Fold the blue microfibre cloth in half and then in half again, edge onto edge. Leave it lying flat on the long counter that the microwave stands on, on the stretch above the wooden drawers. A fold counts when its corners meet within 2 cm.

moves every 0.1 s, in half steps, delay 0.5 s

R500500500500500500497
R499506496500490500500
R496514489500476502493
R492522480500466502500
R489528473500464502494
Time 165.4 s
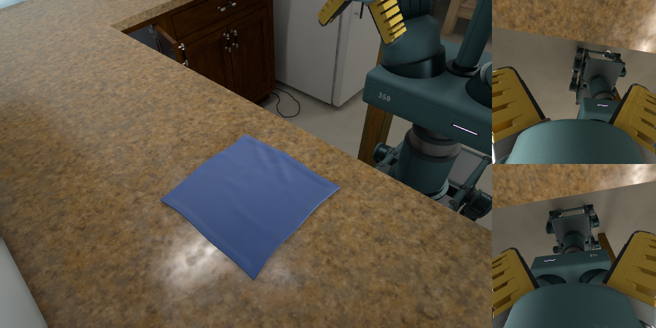C545 R539569392500600500430500572087e564505471 L597579327500600500431500572087e659508379

R490532471500464502500
R490536471500462502495
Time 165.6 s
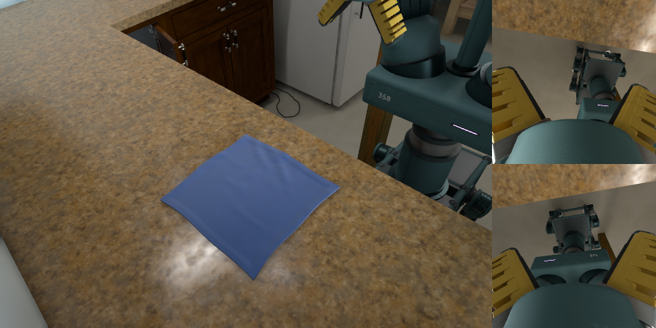C545 R539569392500600500429500570086e564505471 L597579327500600500431500572087e659508379

R489534473500464502500
R490534471499464504495
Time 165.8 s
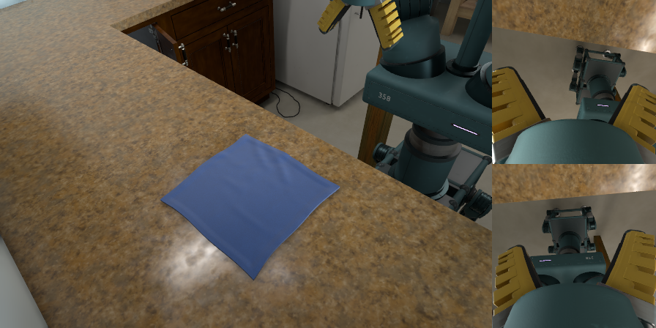C545 R538572390499600500421500561081e563505469 L597579327500600500431500572087e659508379

R489534473499464504500
R491536474500464502494
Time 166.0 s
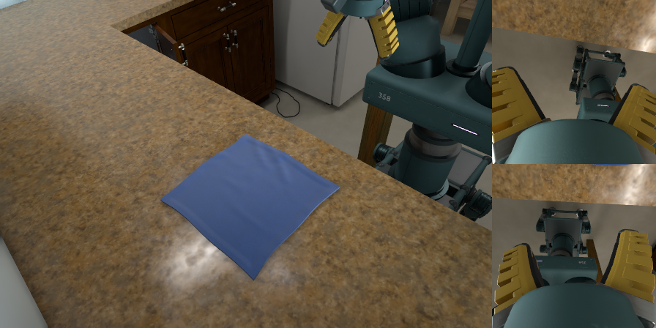C545 R537575386499600500413499550075e562506465 L597580327500600500431500572087e659508379

R491538474500464502500
R491538474499464504494
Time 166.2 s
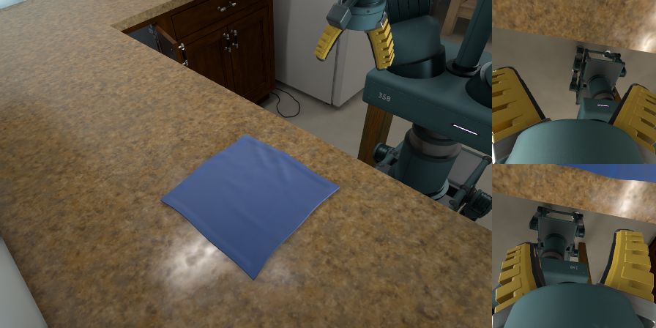C545 R536579384498600499407498537071e561507462 L597580327500600500431500572087e659508379

R491536476499464504500
R491536476500462502494
